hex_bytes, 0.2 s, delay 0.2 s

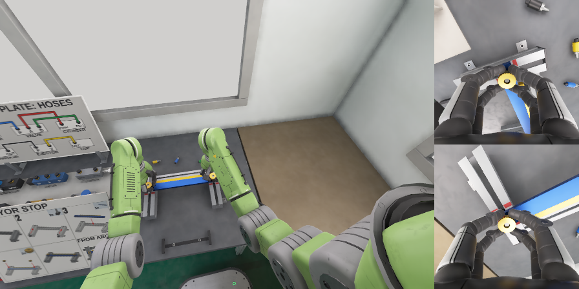R -17 746 416, 0 100 0, -96 0 29, 6, tips 18 -10 146, 18 11 146, -18 12 146, -18 -11 146. L -295 747 370, 0 100 0, 20 0 98, 4, tips 19 10 145, 18 -10 145, -18 -9 145, -18 11 145. Base. Camera 819, 0 78 62, 100 0 0

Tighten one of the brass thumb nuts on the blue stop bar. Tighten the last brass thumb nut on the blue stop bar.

7F67FA7FA7EE7E8D2AFFF8008008008008008008008008008008008007FB8038018087F6CDBFFF7FE7F37FA8008117F58008008008008007F1800800800
